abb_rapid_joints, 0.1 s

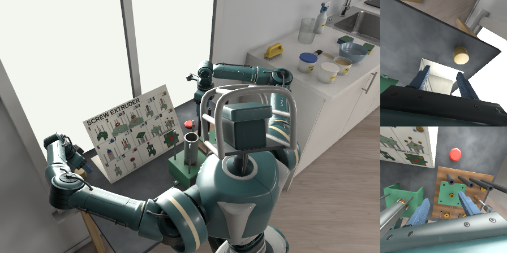R joints 114 52 -106 98 104 -91 21, 472 -271 204, 1 0 -100, 38 -93 0, 70. L joints 103 38 -123 61 -48 66 109, 596 275 100, 6 -34 -94, 99 16 1, 64. Torso joints 356. Base. Camera -301 483 1090, 55 -49 -68, -65 -76 2
T_ROB_R: MoveAbsJ [114.3,52.4,-106.3,97.8,104.4,-90.9,21.2], vmax, fine, tool0;
T_ROB_R: g_MoveTo 69.8;
T_ROB_L: MoveAbsJ [103.4,38.4,-123.5,60.7,-47.8,66.1,108.5], vmax, fine, tool0;
T_ROB_L: g_MoveTo 64.4;
Set_torso [356.2];
Set_base [0.0,0.0,0.0];

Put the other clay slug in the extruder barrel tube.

T_ROB_L: MoveAbsJ [99.4,34.5,-123.9,52.2,-46.2,60.7,119.2], vmax, fine, tool0;
Set_base [0.0,-0.1,0.0];
